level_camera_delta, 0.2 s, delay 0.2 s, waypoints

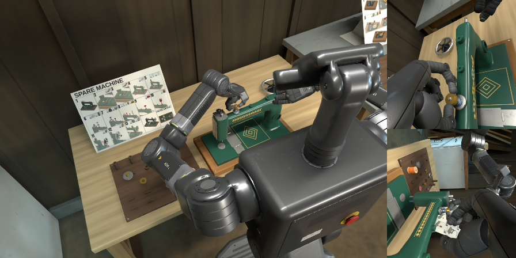R 260 755 793, -54 68 50, -78 -18 -60, 10, tips 15 29 124, 15 64 125, 6 43 75, -10 40 66, -22 39 59. L 103 799 809, 0 100 0, -65 0 -76, 3, tips 9 -33 107, 26 -58 108, 6 -44 72, -10 -41 65, -21 -40 57. Base. Camera 1036, -6 75 66, 100 8 0

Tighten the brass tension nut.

R500500500499500499501t500500500i499501501m500500500r500501499l500500499 L500501501500500500509t509505499i492492500m500500500r500500499l500500501 B500500500
